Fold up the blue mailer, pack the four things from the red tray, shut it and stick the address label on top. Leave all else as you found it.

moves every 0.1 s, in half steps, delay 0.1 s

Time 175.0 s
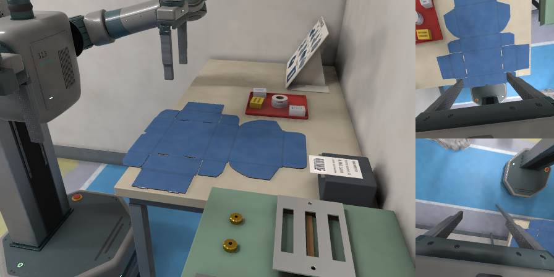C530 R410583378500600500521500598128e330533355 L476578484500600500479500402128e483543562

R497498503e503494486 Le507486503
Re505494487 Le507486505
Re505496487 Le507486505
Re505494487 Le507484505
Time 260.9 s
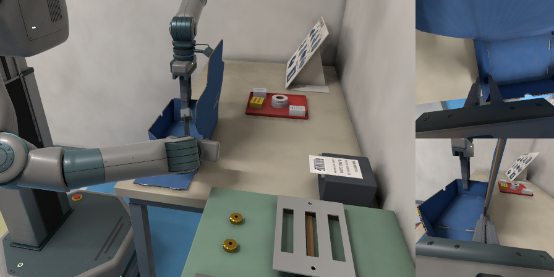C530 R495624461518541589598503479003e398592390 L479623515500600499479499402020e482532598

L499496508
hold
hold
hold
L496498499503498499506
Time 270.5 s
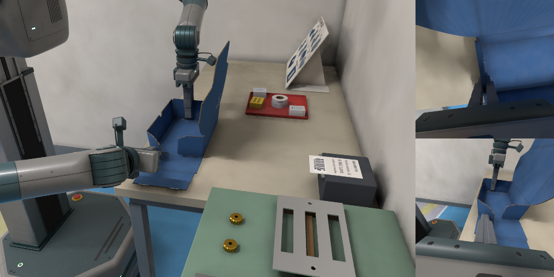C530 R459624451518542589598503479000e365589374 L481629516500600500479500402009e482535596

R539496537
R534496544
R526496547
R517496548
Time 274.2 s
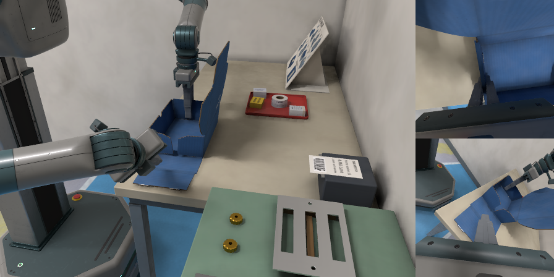C530 R464621433516561578573439532000e368581368 L481630515500600500479500402009e482535596

R495500455482476465500
R495500453482476465500
R496500455482476465500
R498502458481478462500
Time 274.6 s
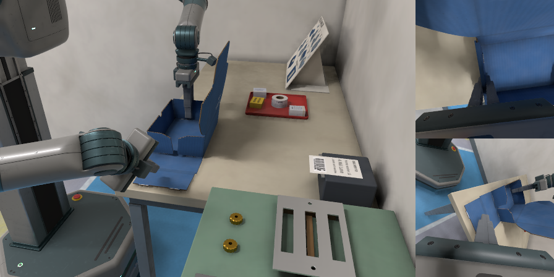C530 R463622424519565574552430549000e366578365 L481630515500600500479500402009e482535596

R500504463481478462500
R500508468482478465500 L499500504496500500500
R502514475483478467500 L499500504491500501500
R505524478484480470500 L499498504487500501500
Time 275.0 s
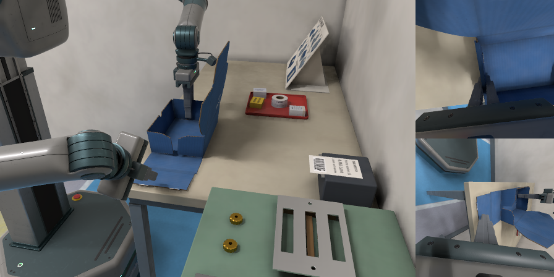C530 R463623418524568569528427562000e362577364 L481630515499600499479499402009e481535598

R504532484485482472500 L499498504486500503500
R504528491490488481500 L500498504486500503500
L501498503487500501500
hold
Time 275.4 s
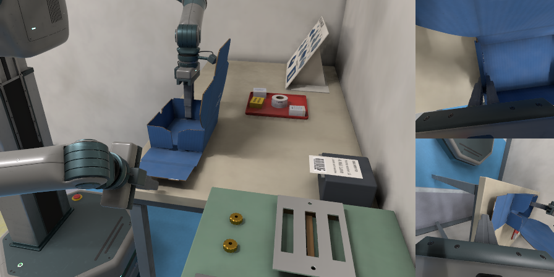C530 R464628415527569567511429569000e361579365 L481629516498600491479491403009e479536604

L499498502
hold
hold
hold
hold
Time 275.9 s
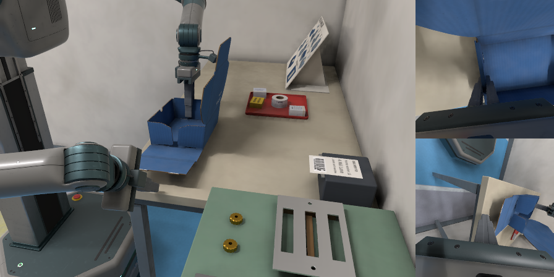C530 R465628415528569567510429570000e361579365 L482629516498599489479488403009e479537605

R499496504 L499500504
hold
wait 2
R503498520
R508496538 L499500504498500499500
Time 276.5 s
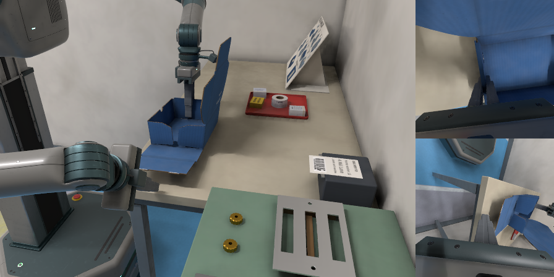C530 R465628415528569567510429570000e361579365 L482629516497599489479488403009e479537605

R515486549
R518472546
R516458541 L499500502501500498500
R509452536 L497500501503500499500
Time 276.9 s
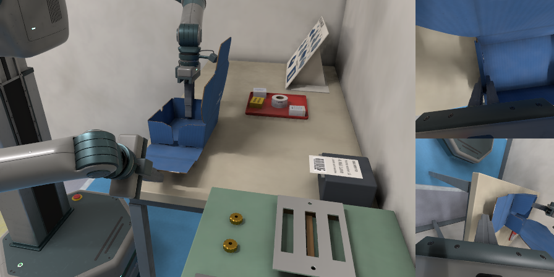C530 R467624423528569567510429570000e364580366 L481629516497599488479488403009e479537605

R506450539 L498500499505500498500
R506452543 L498500499505500498500
R509458558500500500500 L498500499505500498500
R512464567e537518519 L498500499505500498500
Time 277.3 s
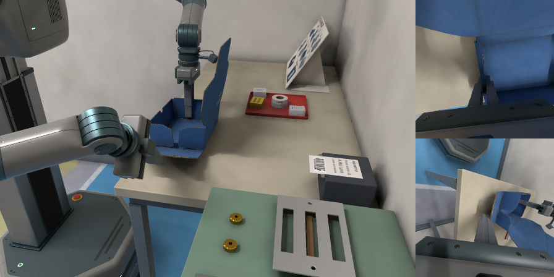C530 R469616430528569566511429570000e368579366 L481629516498600492480491402009e480536603

R512478576499500502500 L498500499505500498500
R515490575498498506500 L498500499507502499500
R516504573497496507500 L497500497505502498500
R516512567496496509500 L497502492
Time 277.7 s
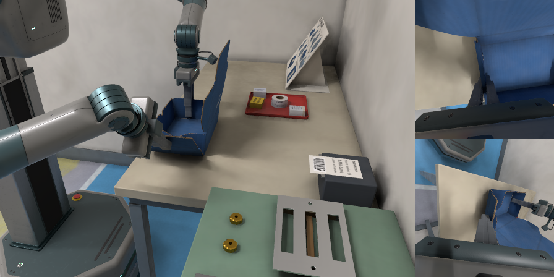C530 R471613442526571566512430571000e376582370 L481630517499600500480500402009e481535598

R512526561493496512500 L497502492496502499500
R513520548491496511500 L498502499503500499500
R507514537489496511500
R503514529488498513500 L499502497
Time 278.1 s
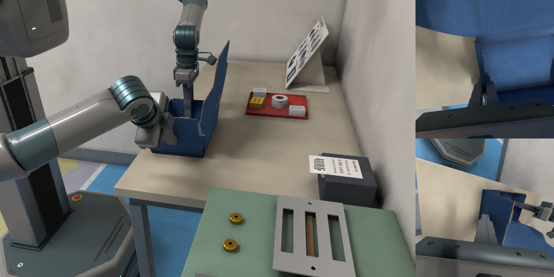C530 R474617451519575563515434574000e385585375 L481630516500600500479500402009e481535597

R503506525487498512500
R504506521487498510500 L499502497500500500500
R503500514
hold
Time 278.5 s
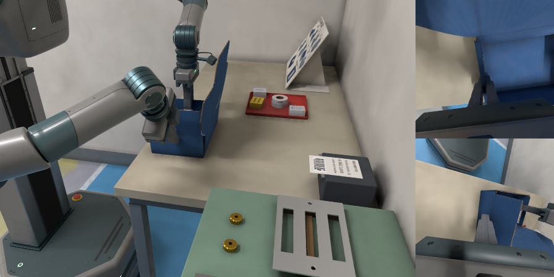C530 R474618455513581558518441579000e392584378 L481630516500600500480500402009e481535597

L498502499
R497498501500500500500
hold
R499494502
R499474502497500501500
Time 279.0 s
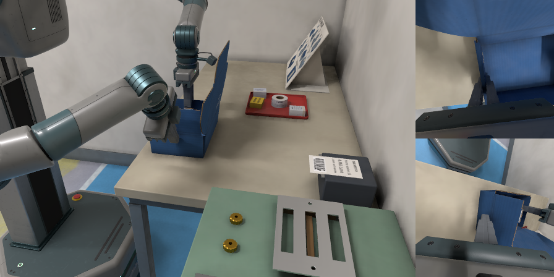C530 R474618455513581557518441579000e392584378 L481630516500600500479500402009e481535597

R499452502495498502500
R497444501493498501500
R497454501493498501526
R496476499
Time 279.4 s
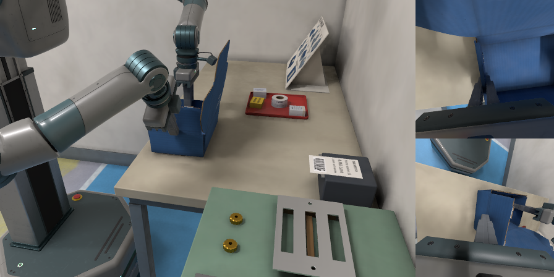C530 R474610455512583554518444581000e397580377 L481630516499600499480499402009e481535597

R496492499503500499540
R497506497507500499528
R497512497510500497526
R499512502
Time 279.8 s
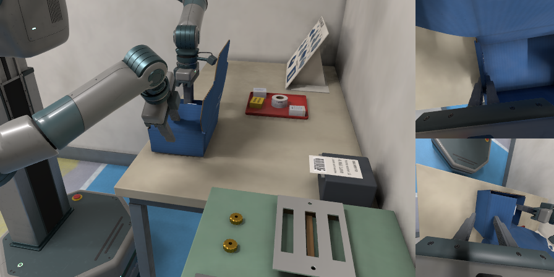C530 R474610454512582556517442580065e395580377 L481630516500600499480499402009e481535597

R501510509507500499488
R503508529
R508506544500500500497
R508506549493500501500
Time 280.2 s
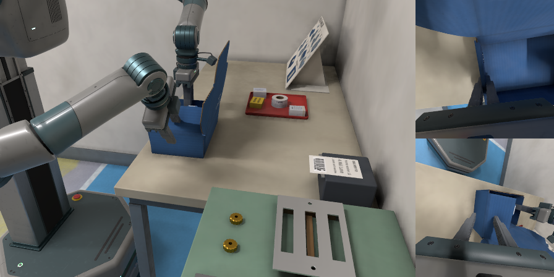C530 R475611457513580559517440578049e395582378 L481630516500600500480500402009e481535597

R507508542486500503500
R503512529479500504500
R503516520474500505500
R501516513472500506500
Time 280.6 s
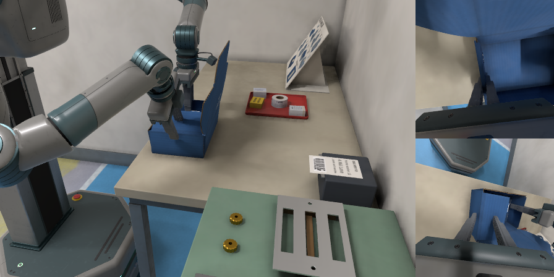C530 R476613462511586550518449584049e403582383 L481630516500600500480500402009e481535597

R501516509469500507504e553492534
R500516504469500507500
R501516503469500507497
R499512502479500504500
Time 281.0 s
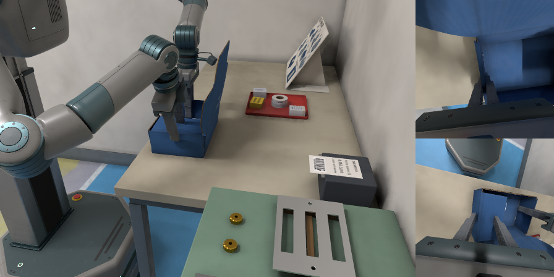C530 R476616463507594533520466592051e411580388 L481630516500600500480500402009e481535597

hold
hold
hold
hold
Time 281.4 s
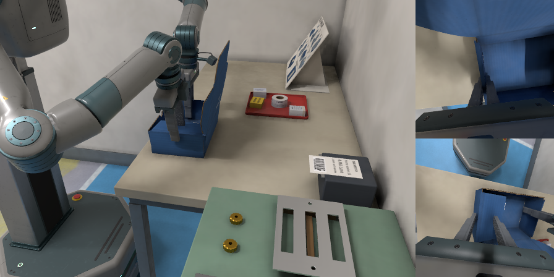C530 R476617464506595529520470593050e413580389 L481630516500600500480500402009e481535597

hold
R498508499490500503497
R498514499481500503495
R500518500476500505500e539482520
R499522502476500505496e544470514
